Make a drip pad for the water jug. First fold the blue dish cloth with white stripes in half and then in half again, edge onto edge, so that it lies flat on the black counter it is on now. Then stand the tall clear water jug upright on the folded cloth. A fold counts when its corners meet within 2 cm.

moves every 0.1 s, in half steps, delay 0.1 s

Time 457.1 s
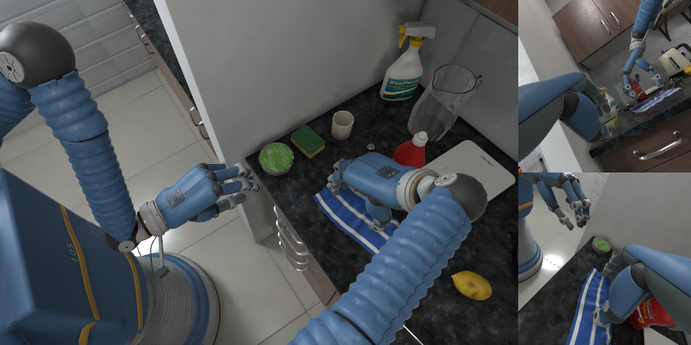C561 R544692330500600502446499584105t526509698i542640700m511640699r482565607e488616235 L471689342565564540445576467034t526455698i542395700m511396699r481436606e398578353

R494496500498500500500
R496496501
hold
hold
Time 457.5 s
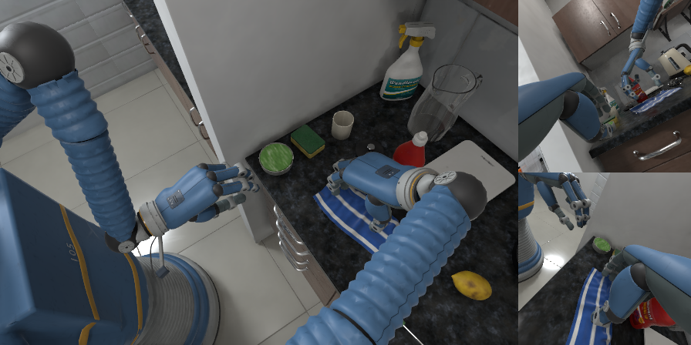C561 R544692330500600501446499584105t526509698i542640700m511640699r482565607e488616235 L471689342565564540445577467034t526455698i542395700m511396699r481436606e398578353

hold
R496496499500500500500
R496496499500502500500t500503500i500498500m500498500
R494496499500516500500t501506500i499496500m500497500r500500499
R495496497500532500500t500502500i500498500m500498500r500499500e504496458
R495494495500544500500t500507500i500496500m500496500r500500498
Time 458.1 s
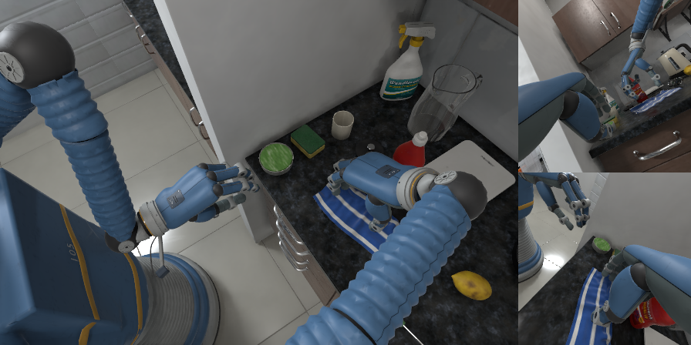C561 R544692330500600501447500585101t526511698i542638700m511638699r482565607e488615235 L471689342565564540445577467034t526455698i542395700m511396699r481436606e398578353

R495492495502550500500t500499500i500501500m500501500r500500501
R495492497502550499500i500501500m500501500
R494492499502550499500r500500501
R494492499502550499500
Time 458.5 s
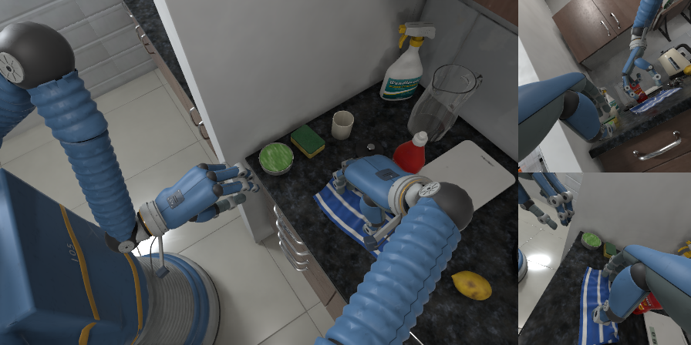C561 R544692329500600499470501596098t526513698i542637700m511638699r482565607e487610223 L471689342565564540445577467034t526455698i542395700m511396699r481436606e398578354

R495492497502552499500
R495492497502552499500
R495492495502550499500e483460469
R497492497502550499500e483458479
